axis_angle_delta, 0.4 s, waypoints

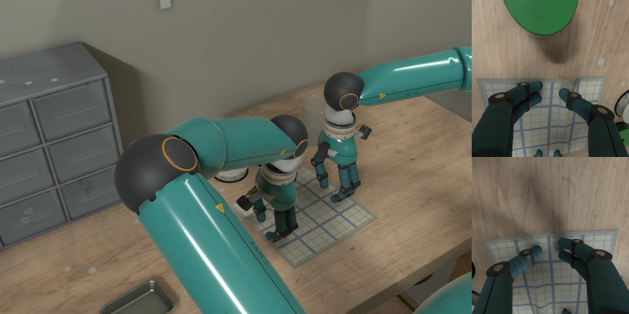R 516 -131 17, 0 -1 -100, -100 -6 0, 25, tips 0 -22 145, 12 20 146, -12 20 146. L 500 41 20, 17 0 -99, 98 6 17, 25, tips 0 22 145, 12 -20 146, -12 -21 146. Camera -51 435 715, 68 -40 -62, -52 -85 -2

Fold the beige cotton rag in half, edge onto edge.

right position: -0.5 0.0 -0.4; rotation: -0.28 0.95 -0.12 0.2; gripper: 2.6; thumb: 0.0 0.0 0.0; index: 0.0 0.1 0.0; middle: 0.0 0.1 0.0
left position: -0.4 0.0 -0.3; rotation: -0.03 1.00 -0.02 0.3; gripper: 2.7; thumb: 0.0 0.0 -0.1; index: 0.0 -0.2 0.2; middle: 0.0 0.0 0.1
